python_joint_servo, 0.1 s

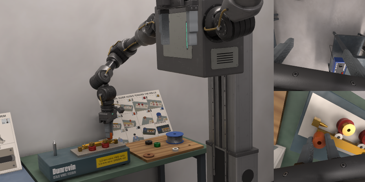R joints 15 73 -55 115 -60 -31 163, 270 -457 901, 0 0 -100, 72 69 0, 25. L joints -13 136 17 108 -72 42 127, 411 482 1386, 0 0 -100, 0 100 0, 110. Torso joints 934. Base. Camera 849 1226 1417, -40 -90 -17, -91 41 -5
right.servo_j([0.269, 1.267, -0.964, 2.001, -1.048, -0.539, 2.849])
right.gripper.move(0.025)
left.servo_j([-0.223, 2.377, 0.291, 1.877, -1.259, 0.728, 2.212])
left.gripper.move(0.110)
torso.move(0.934)
base.move(0.000, 0.000, 0.000)

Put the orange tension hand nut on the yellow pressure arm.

right.servo_j([0.268, 1.268, -0.965, 2.001, -1.046, -0.538, 2.847])
right.gripper.move(0.040)
